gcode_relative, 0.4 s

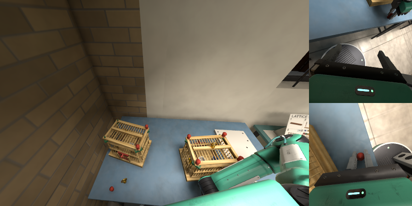R 165 -354 24, -16 -37 -92, -92 40 0, 21. L 114 15 88, 30 -66 -69, -70 -64 32, 110. Base. Head -10 40. Camera 135 -16 812, 75 -13 -64, -17 -98 0

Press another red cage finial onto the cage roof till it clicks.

T1 G91 G1 X0.3 Y-0.6 Z37.6 A0.0 B0.0 C0.0 S0.0
